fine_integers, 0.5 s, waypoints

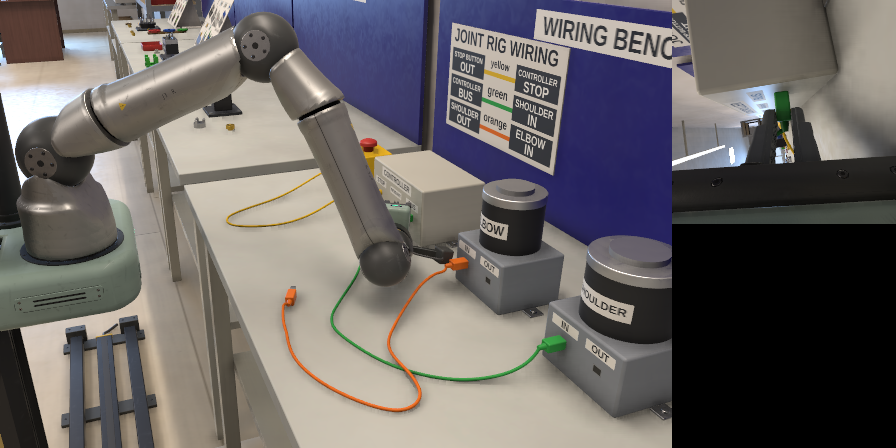R 600 -96 49, 50 85 -12, -10 -9 -99, 13. Base. Camera 129 -1089 524, 30 86 -40, 94 -33 -1
60032,-9606,4872,-16388,4835,-3664,1333,0,0,0

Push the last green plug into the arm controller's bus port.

60749,-9416,4929,-16372,4988,-3869,0,0,0,2
